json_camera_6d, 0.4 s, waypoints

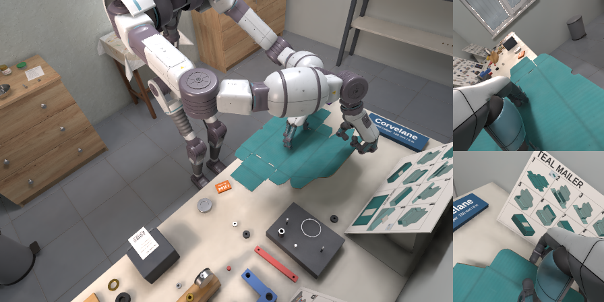R 447 -22 968, -7 50 87, 71 63 -30, 21, tips 24 29 133, 25 86 135, 8 54 93. L 305 -68 1168, 16 68 72, 70 -59 41, 113, tips 21 8 153, 30 -124 155, 5 -125 154. Base. Camera 907, -10 -63 -77
{"right": {"position": [0.447, -0.022, 0.968], "rotation": [0.699, -0.595, 0.397, 0.712, 0.633, -0.304], "gripper": 0.021, "thumb": [0.024, 0.029, 0.133], "index": [0.025, 0.086, 0.135], "middle": [0.008, 0.054, 0.093]}, "left": {"position": [0.305, -0.068, 1.168], "rotation": [-0.697, -0.439, 0.567, 0.701, -0.587, 0.405], "gripper": 0.113, "thumb": [0.021, 0.008, 0.153], "index": [0.030, -0.124, 0.155], "middle": [0.005, -0.125, 0.154]}, "base": [0.000, 0.000, 0.000]}

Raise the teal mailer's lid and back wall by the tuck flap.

{"right": {"position": [0.472, 0.005, 0.965], "rotation": [0.699, -0.593, 0.400, 0.711, 0.638, -0.296], "gripper": 0.020, "thumb": [0.024, 0.029, 0.133], "index": [0.025, 0.086, 0.135], "middle": [0.008, 0.054, 0.093]}, "left": {"position": [0.308, -0.068, 1.173], "rotation": [-0.706, -0.447, 0.550, 0.692, -0.602, 0.399], "gripper": 0.109, "thumb": [0.023, 0.004, 0.154], "index": [0.030, -0.122, 0.155], "middle": [0.005, -0.126, 0.155]}, "base": [0.000, 0.000, 0.000]}
